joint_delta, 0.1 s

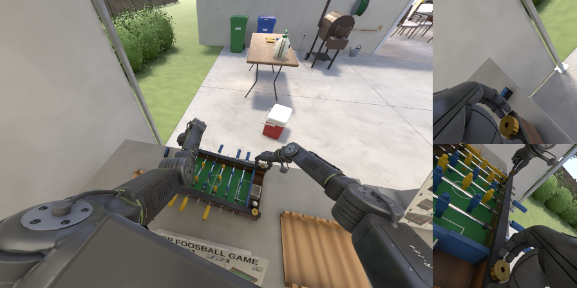R joints 63 12 -89 39 114 -46 -68, 604 -44 101, 0 0 -100, 25 97 0, 38, tips 13 14 105, 20 64 105, 5 65 105, -8 34 55, -18 33 50. L joints 44 3 20 41 -49 -79 84, 590 404 104, -1 0 -100, 7 -100 0, 38, tips 13 -14 105, 20 -65 105, 6 -65 106, -8 -34 55, -18 -32 50. Torso joints 861. Base. Camera 129 30 749, 62 24 -75, 36 -93 0

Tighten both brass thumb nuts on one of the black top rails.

R500498499498499500499501t500500500i499500500m500501500r500500500l500500500 L501501500498500500501499t500499500i500500500m500501500r500500500l500500500 B500500500
